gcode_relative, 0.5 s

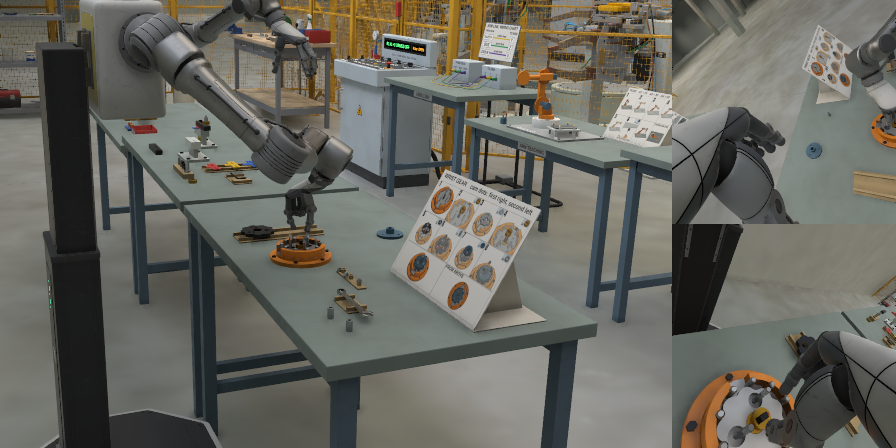R 468 -137 91, 1 -1 -100, -49 87 -2, 17, tips 15 27 134, 16 75 135, 6 46 79, -11 43 71. L 568 211 467, 0 0 -100, -64 77 0, 104, tips 9 10 133, 25 -112 135, 6 -113 135, -11 -113 131. Base. Camera -314 -2210 743, 38 88 -28, 92 -39 2

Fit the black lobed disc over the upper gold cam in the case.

T1 G91 G1 X-0.2 Y2.0 Z4.6 A0.0 B0.0 C-1.0 S18.8
T1 M100 (thumb) 0.0 -1.8 0.0
T1 M100 (index) 0.4 2.0 0.2
